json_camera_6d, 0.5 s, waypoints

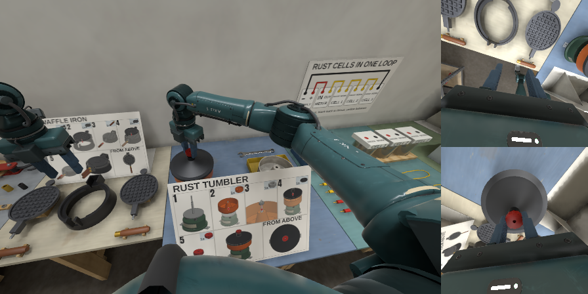R -112 18 582, 0 75 66, 81 39 -44, 31. L -423 65 431, 0 75 66, 96 -18 20, 50. Base. Head -16 41. Camera 618, 0 -76 -66
{"right": {"position": [-0.112, 0.018, 0.582], "rotation": [0.590, -0.530, 0.609, 0.808, 0.388, -0.444], "gripper": 0.031}, "left": {"position": [-0.423, 0.065, 0.431], "rotation": [-0.269, -0.635, 0.724, 0.963, -0.178, 0.201], "gripper": 0.050}, "base": [0.000, 0.000, 0.000], "head": [-0.278, 0.715]}

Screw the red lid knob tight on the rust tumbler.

{"right": {"position": [-0.111, 0.018, 0.583], "rotation": [0.998, -0.039, 0.041, 0.057, 0.663, -0.746], "gripper": 0.000}, "left": {"position": [-0.423, 0.065, 0.431], "rotation": [-0.269, -0.635, 0.725, 0.963, -0.178, 0.201], "gripper": 0.050}, "base": [0.000, 0.000, 0.000], "head": [-0.278, 0.713]}
